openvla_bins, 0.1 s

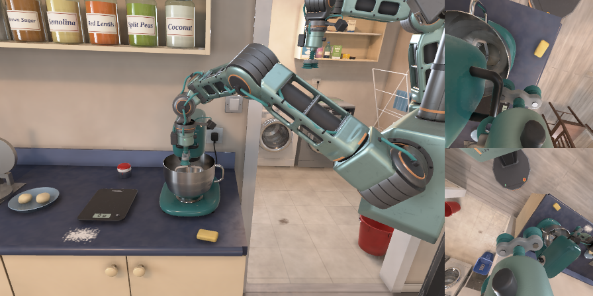R 276 -252 857, -4 93 37, -68 25 -69, 40. L -122 42 912, -3 93 37, 4 37 -93, 40. Camera 1530, 4 -93 -37

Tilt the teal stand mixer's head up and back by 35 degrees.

128 128 128 128 128 128 255 128 120 127 128 128 128 255
